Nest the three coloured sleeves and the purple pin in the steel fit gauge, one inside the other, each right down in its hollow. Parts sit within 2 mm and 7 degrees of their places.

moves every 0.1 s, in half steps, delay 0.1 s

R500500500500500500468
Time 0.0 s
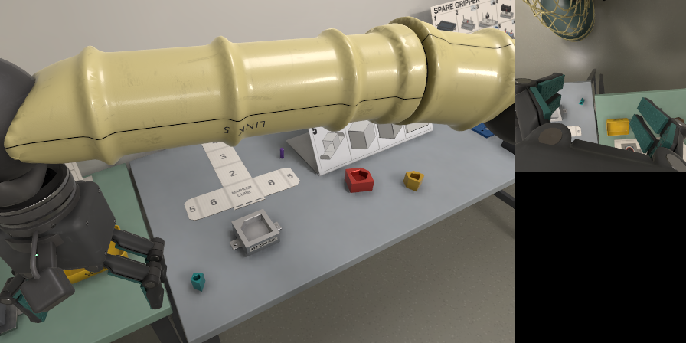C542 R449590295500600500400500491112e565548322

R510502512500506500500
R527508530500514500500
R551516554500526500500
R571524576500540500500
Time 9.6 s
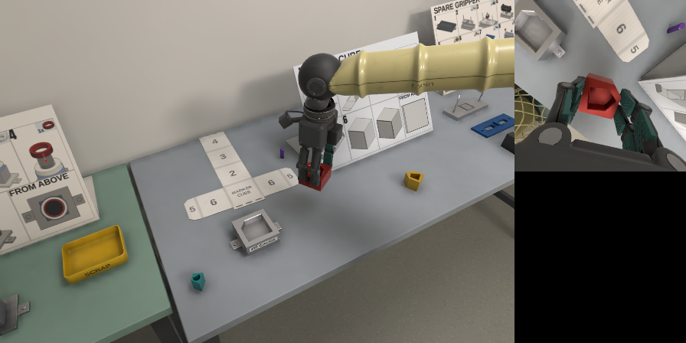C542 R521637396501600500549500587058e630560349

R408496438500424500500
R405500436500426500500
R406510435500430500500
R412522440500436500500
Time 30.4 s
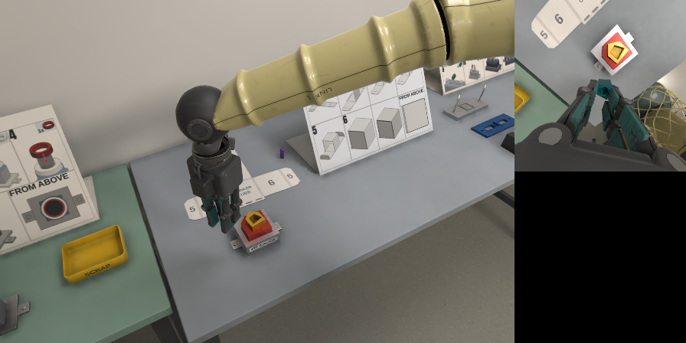C542 R475630360500600500582500443019e588535342

R535544541501520498500
R514540516501510498500
R503524504
R501510498
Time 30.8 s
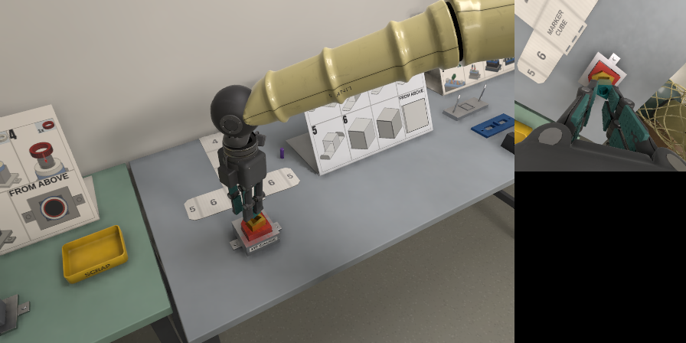C542 R484638371500600499571499430019e594537346

hold
hold
hold
R498498499
hold
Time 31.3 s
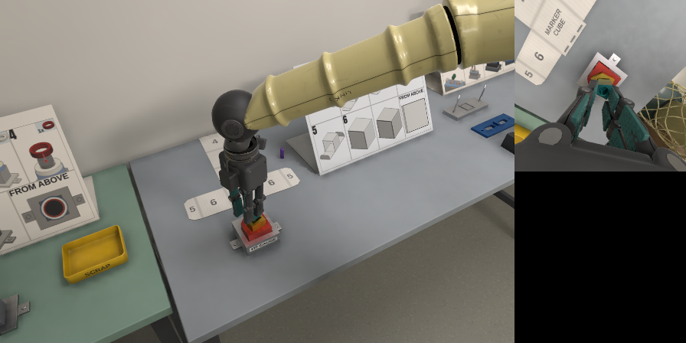C542 R484639371500600500571500430019e593537346

R496498498
hold
hold
hold
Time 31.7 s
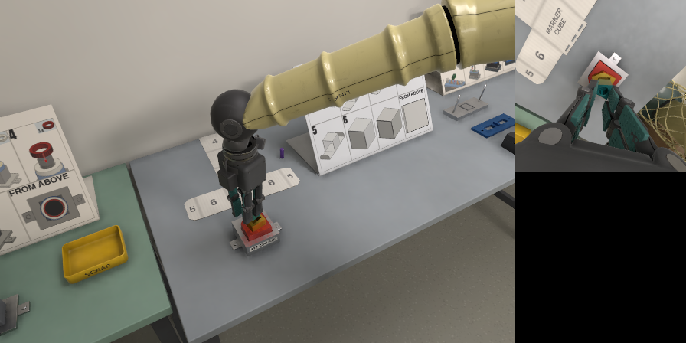C542 R484639370500600500571500430019e593537346

R500502500
R499506497
R499510497
R500510500
R500510500
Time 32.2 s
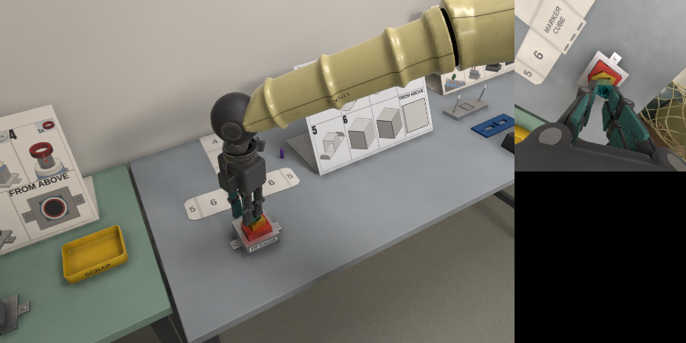C542 R484640370500600500571500430019e593538346

R500508500
hold
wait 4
R501500498
hold
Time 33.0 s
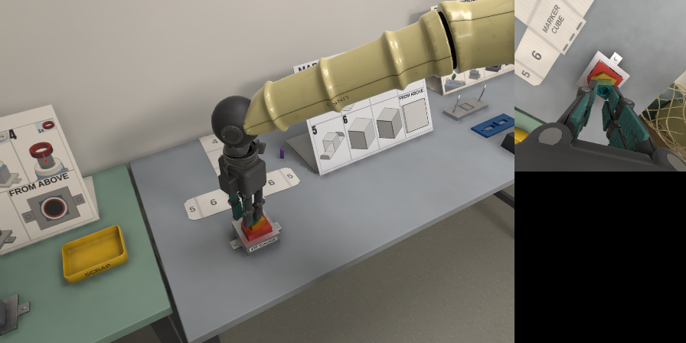C542 R484642370500600500571500430019e592539346

hold
R500500500
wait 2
R500506500
R500512500
R500514500
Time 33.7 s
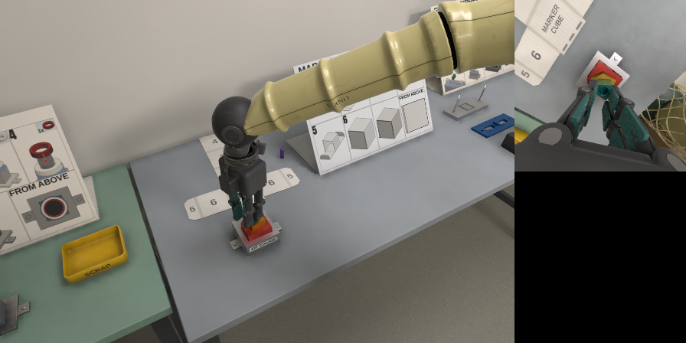C542 R484642370500600500571500430019e592539346

R500510500
R500506500
R501506498500500500515
hold
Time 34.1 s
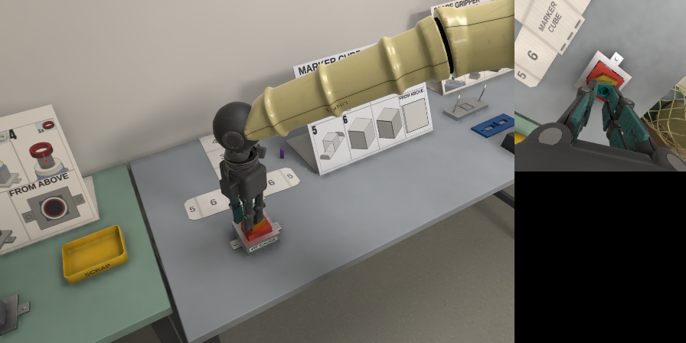C542 R484645370500600500571500430019e592540347

hold
hold
hold
hold
R500472500
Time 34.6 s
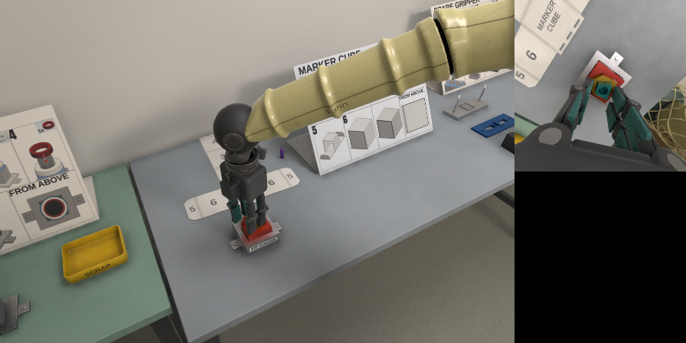C542 R484645370500600499571500430034e592540347

R502448505500496500491
R509442530499488497500
R519456559497480496500
R529478596496470495500
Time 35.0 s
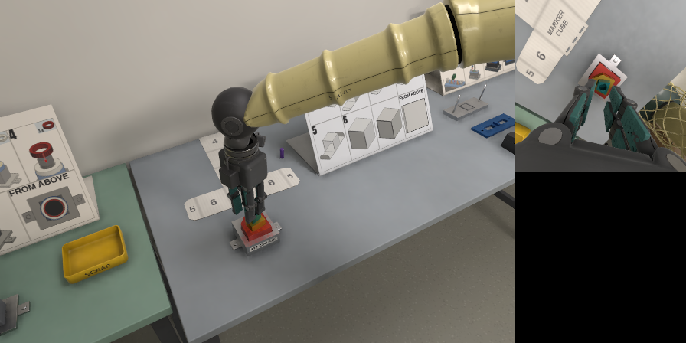C542 R485637372501600500574499433025e594538346

R536500616495462493500
R539512624496456491500
R539518624496452491500
R538520626498450490500
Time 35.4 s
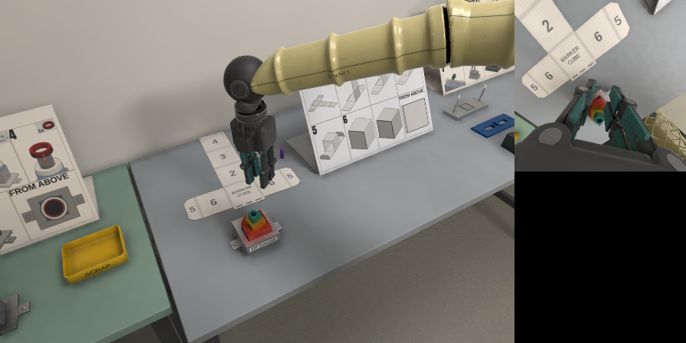C542 R492635395506600496589493455026e596548352

R540520627499452488500
R540522627501454489500
R537526623502456492500
R531540604502462492500
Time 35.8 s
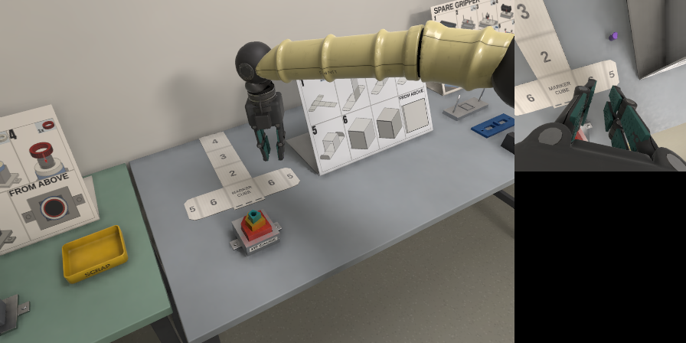C542 R501639423514599497598486489026e590562357

R524552580504472493500
R510550546503482495500
R503536520504490497500
R498518504
